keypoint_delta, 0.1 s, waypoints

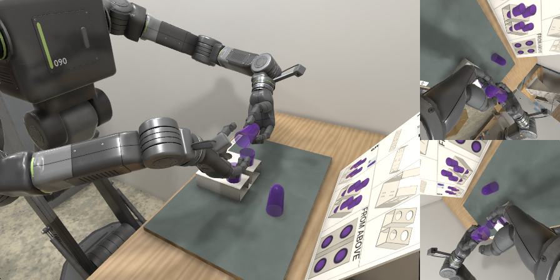R 55 338 538, 52 0 86, 29 94 -18, 71, tips 15 4 124, 24 90 126, 6 90 125, -10 40 66, -21 39 60. L 100 337 606, -52 0 -86, -29 -94 18, 27, tips 15 -25 124, 24 -66 126, 6 -67 125, -10 -42 56, -22 -41 51. Base. Camera 1359, -1 52 86, 100 3 0

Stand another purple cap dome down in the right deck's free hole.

R504499506502506500498498500t500503500i500498500m500497500r500500500l500500500 L500500501504513497496487502t501483495i499509498m500509497r500501501l500500500 B500500500
